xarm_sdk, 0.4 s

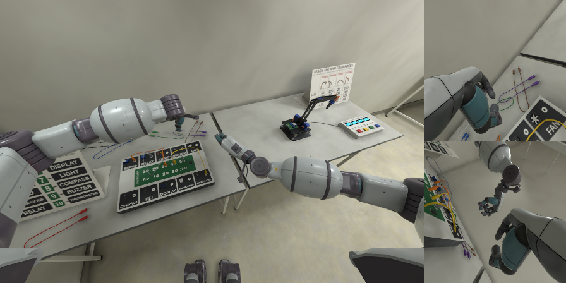R 616 -52 151, 77 27 -58, 29 66 70, 5, tips 24 40 133, 27 77 136, 9 54 93. L 702 184 178, 2 19 -98, -100 -6 -3, 6, tips 24 -39 133, 26 -77 135, 9 -54 92. Base. Head 0 51. Camera 134 0 740, 63 0 -78, 0 -100 0
right.set_servo_cartesian([615.8, -51.9, 150.7, 129.7, 25.4, 129.2])
right.set_gripper_position(36)
right.move_thumb(23.7, 40.1, 133.2)
right.move_index(26.5, 77.3, 135.6)
right.move_middle(8.9, 53.9, 93.1)
left.set_servo_cartesian([702.1, 184.5, 178.1, -178.3, 11.1, -86.4])
left.set_gripper_position(42)
left.move_thumb(23.7, -39.4, 133.2)
left.move_index(26.4, -77.4, 135.0)
left.move_middle(8.9, -54.1, 92.4)
base.move(0.0, 0.0, 0.0)
head.move(0.0, 50.9)

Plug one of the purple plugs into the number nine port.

right.set_servo_cartesian([615.6, -52.0, 150.9, 129.6, 25.3, 129.2])
right.move_index(26.5, 77.2, 135.6)
right.move_middle(8.9, 53.9, 92.3)
left.set_servo_cartesian([749.1, 126.6, 162.1, -179.0, -4.3, -81.1])
left.set_gripper_position(44)
left.move_thumb(23.8, -39.2, 133.1)
left.move_middle(8.9, -54.6, 91.9)
base.move(-0.1, 0.1, 0.0)
head.move(-0.1, 50.7)
